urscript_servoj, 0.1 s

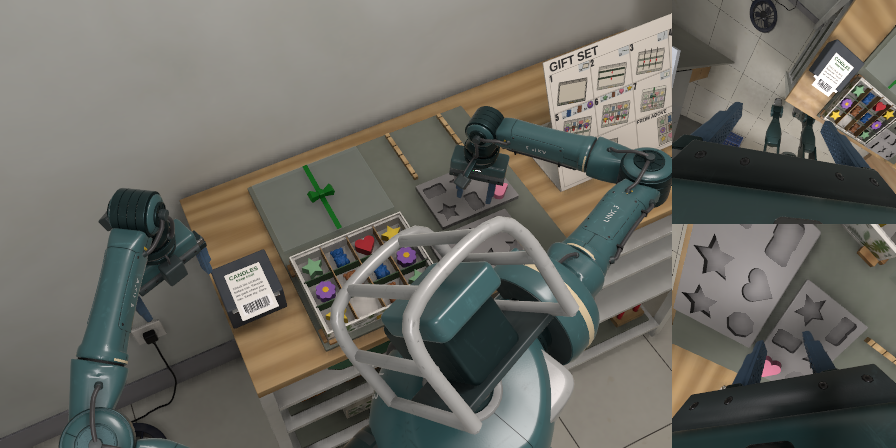R joints 85 90 -92 105 -91 83 -102, 363 -479 933, 0 1 -100, 89 46 0, 51. L joints 116 32 -88 83 -70 108 -126, 477 158 1189, 0 0 -100, 0 -100 0, 110. Torso joints 405. Base. Camera -156 323 2147, 46 -36 -81, -69 -72 -7
servoj([1.4866, 1.5687, -1.6082, 1.8305, -1.5933, 1.4509, -1.7817]) # right
rq_move(136) # right
servoj([2.0204, 0.5620, -1.5394, 1.4436, -1.2144, 1.8786, -2.1960]) # left
rq_move(0) # left
set_torso([0.405])
set_base([0.000, 0.000, 0.0000])

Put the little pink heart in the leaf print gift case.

servoj([1.4607, 1.5993, -1.5980, 1.6984, -1.5857, 1.4315, -1.8625]) # right
